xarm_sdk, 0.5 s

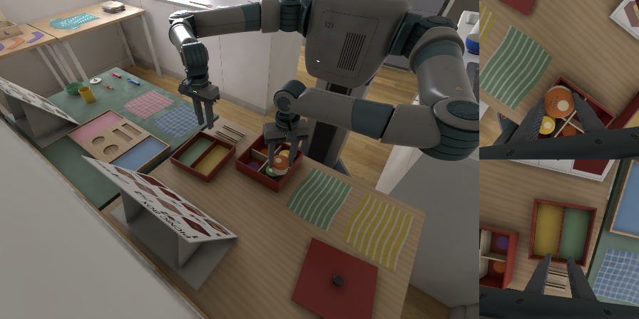R 561 -297 160, 0 0 -100, 8 -100 0, 35. L 534 21 121, 0 1 -100, 70 -71 0, 58. Base. Camera 1022 235 722, -52 -42 -75, -61 79 -3
right.set_servo_cartesian([561.1, -297.3, 160.0, 179.8, 0.0, 4.5])
right.set_gripper_position(232)
left.set_servo_cartesian([534.4, 21.4, 121.5, -179.8, -0.4, 44.7])
left.set_gripper_position(386)
base.move(0.0, 0.0, 0.0)

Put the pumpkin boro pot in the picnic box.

right.set_servo_cartesian([561.0, -297.3, 160.0, 179.8, -0.1, 4.5])
left.set_servo_cartesian([468.9, -53.8, 123.5, -179.8, -0.2, 44.6])
left.set_gripper_position(361)
base.move(-0.1, -0.1, 0.0)
